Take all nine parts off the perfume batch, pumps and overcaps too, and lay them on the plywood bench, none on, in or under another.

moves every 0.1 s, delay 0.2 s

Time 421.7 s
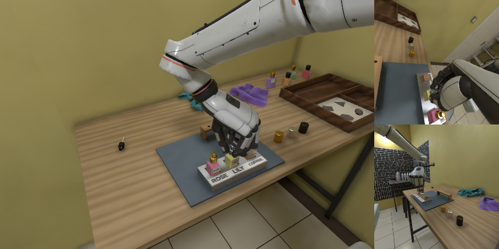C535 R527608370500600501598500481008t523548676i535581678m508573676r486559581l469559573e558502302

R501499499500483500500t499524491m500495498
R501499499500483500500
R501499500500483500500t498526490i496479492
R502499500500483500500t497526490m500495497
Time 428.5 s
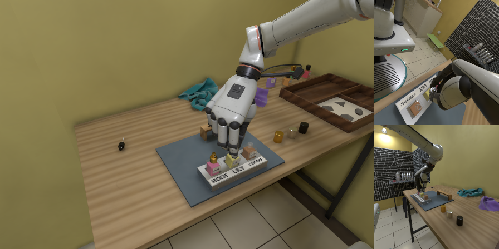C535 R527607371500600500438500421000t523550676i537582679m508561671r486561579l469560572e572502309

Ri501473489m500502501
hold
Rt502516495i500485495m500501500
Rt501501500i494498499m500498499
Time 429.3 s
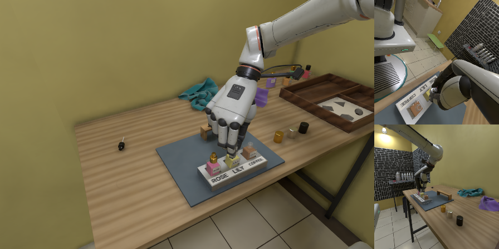C535 R527608370500600500438501421004t524547677i529585680m508560670r486561579l469560572e572502309

Rt500494500i500506499m501518505r500498503l500499502
Rt498493500i502509498m501523505r500497509l501497507
Rt498496500i505506498m501534508r500499507l501498505
Rt498500500i503500499m501532507r500499504l501498507
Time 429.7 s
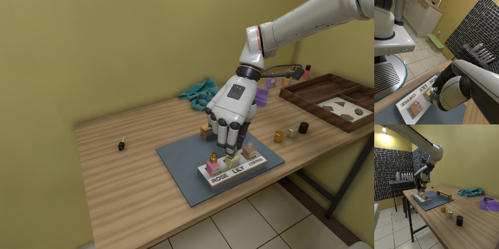C535 R527607370500600500438500421012t524544677i527589680m508565670r486560580l469559572e572502309

Ri503497500m501512503r500500503l501499506
Ri502497500m500496501l501499505
Rm500491500r500500503
Rr500500503l500500502
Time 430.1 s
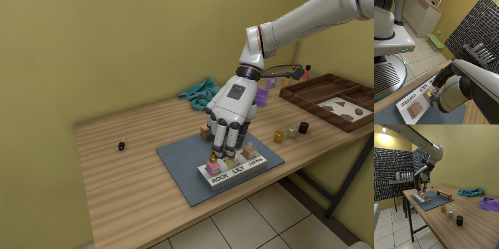C535 R527608370500600500438500421035t522541677i532593678m509601678r486558588l469556582e572502309

Rr500500503
Rm500499500
Rr500499502
hold
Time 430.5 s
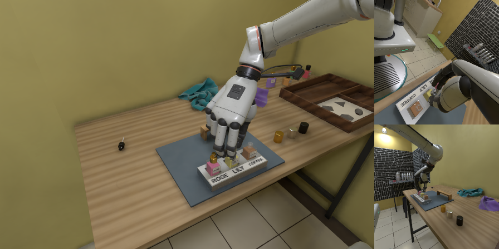C535 R527608370500600500438500421030t522541677i534592678m509592678r486558593l469556585e572502309

hold
R501499499500504500500
R500499499500508500500
R501499499500512500500
R501499500500515500500
R501499500500516501500
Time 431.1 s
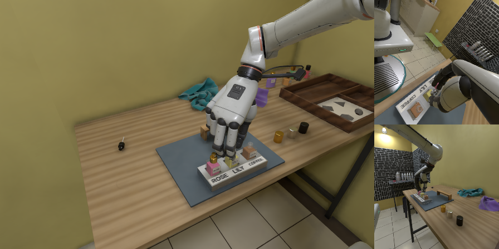C535 R527608370501600500434500425029t522541677i534592678m509592678r486557594l469556585e572501308

R501499499501517501500
R502499499501517500500
R502499499501517500500
R501499499501516501500
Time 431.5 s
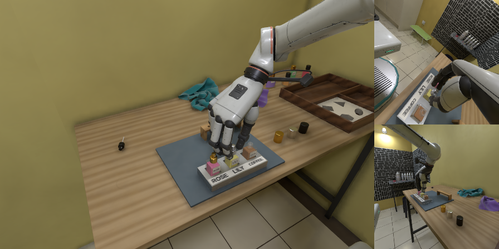C535 R527608370501600500418500443029t522541677i534592678m509592678r486557594l469556585e575499303

R501499499501516501500
R501499499501517500500
R501499499501517500500
R501499499501516501500
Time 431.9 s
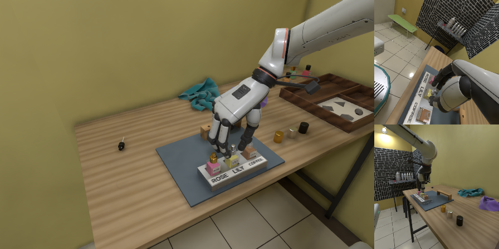C535 R527608370500600500406500466029t522541677i534592678m509592678r486557594l469556585e577497296

R501500499500516501500
R501500499501516500500
R501499499501517500500
R500499499501517500500
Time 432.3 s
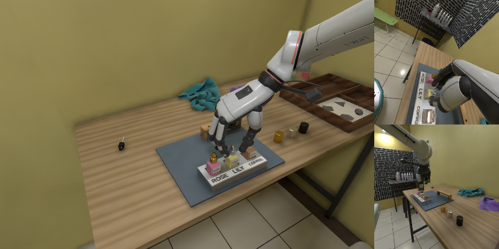C535 R528608370500600499400500491029t522541677i534592678m509592678r486557594l469556585e579496289

R500499499501517500500
R500499499501517500500
R500499499501516501500
R501499499501516500500
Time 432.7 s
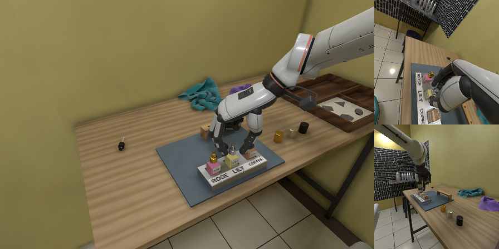C535 R528608370500600499401501517029t522541677i534592678m509592678r486557594l469556585e581495280

R501500500501516500500
R500499499501517500500
R500499499501517500500
R500499499501516500500
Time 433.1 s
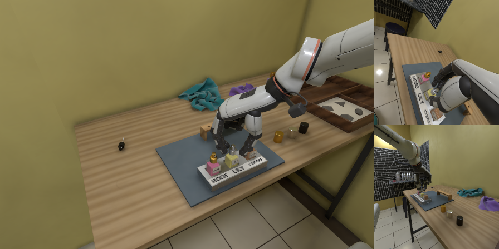C535 R528608370500600499410500544029t522541677i534592678m509592678r486557594l469556585e583496270

R500500499500516500500
R501500500500517500500
R500500500501517500500
R500499499501516499500
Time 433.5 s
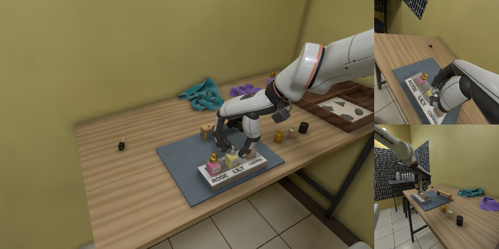C535 R527608370500600499423500563029t522541677i534592678m509592678r486557594l469556585e585496266

R500499499501516499500
R500499500500515500500
R500500500500514500500
R500499500500514499500
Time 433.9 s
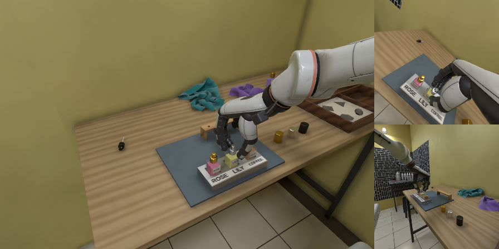C535 R527608370500600500441500581029t522541677i534592678m509592678r486557594l469556585e588497261

R500499499500514499500
R500500500501515500500
R500500500501516500500
R500500500500517499500
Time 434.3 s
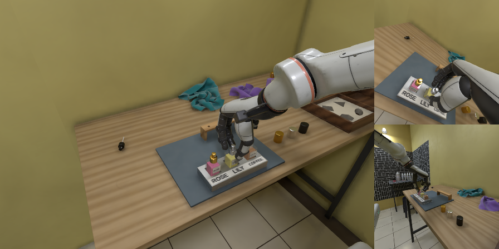C535 R527608370499600499460500592029t522541677i534592678m509592678r486557594l469556585e591497261

R501500500500517499500
R501501500500517499500
R501500500500517500500
R500500500500517500500
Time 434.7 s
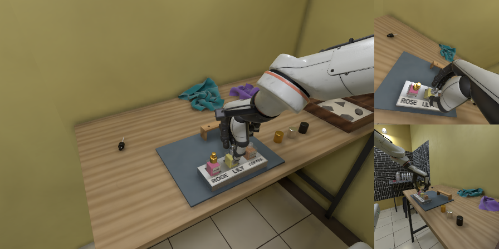C535 R527608370499600500484500599029t522541677i534592678m509592678r486557594l469556585e592497263

R500500500500517499500
R500500501500517499500
R500500501499517500500
R501501500499517500500
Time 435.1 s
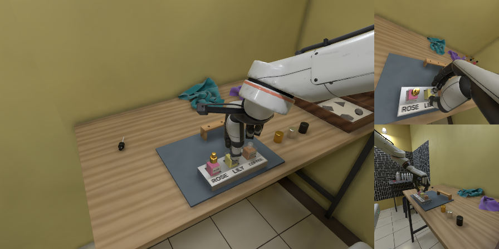C535 R527608370499600501510499599029t522541677i534592678m509592678r486557594l469556585e591496267

R501501499499516499500
R500500499499516499500
R500500500500517500500
R500500500500517500500
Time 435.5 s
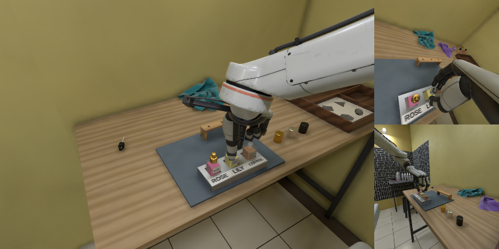C535 R527608370499600501535500594029t522541677i534592678m509592678r486557594l469556585e586496272

R500501500499517499500
R500500500499516499500
R500500500499516500500
R501500500499517500500
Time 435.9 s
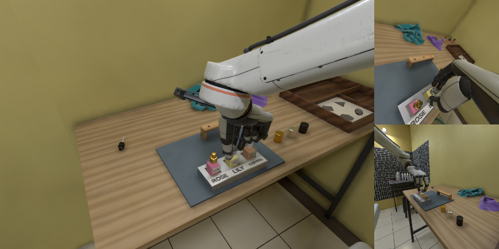C535 R527608370499600501558499581029t522541677i534592678m509592678r486557594l469556585e580495278

R501501500499517500500
R500500499500516500500
R501500500500516500500
R501500500499516500500
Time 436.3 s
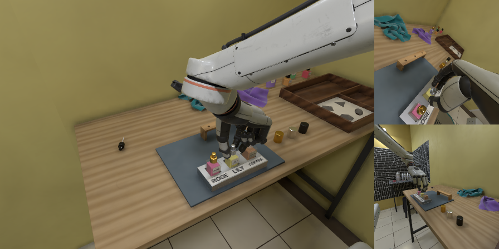C535 R527608370499600501577500564029t522541677i534592678m509592678r486557594l469556585e574496284

R500500501499517500500
R500500501500517500500
R501500500500516500500
R501500500499516500500
